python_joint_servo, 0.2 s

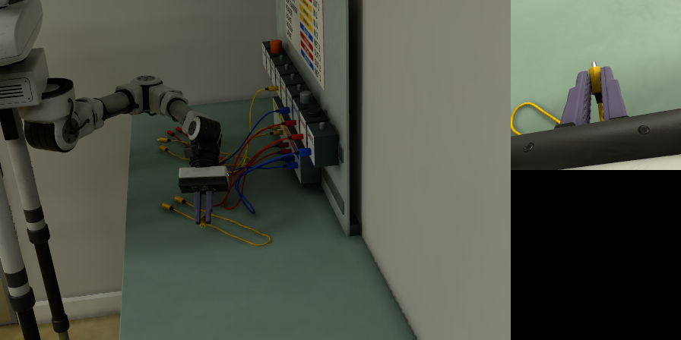R joints -57 85 93 131 68 48 38, 570 -220 71, -14 -76 -64, -98 18 0, 13. Torso joints 605. Base. Camera 531 -1659 871, 10 90 -43, 99 -14 -6
arm.servo_j([-1.001, 1.485, 1.623, 2.279, 1.180, 0.831, 0.662])
arm.gripper.move(0.013)
torso.move(0.605)
base.move(0.000, 0.000, 0.000)

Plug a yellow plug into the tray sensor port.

arm.servo_j([-1.000, 1.488, 1.616, 2.280, 1.176, 0.832, 0.656])
arm.gripper.move(0.000)
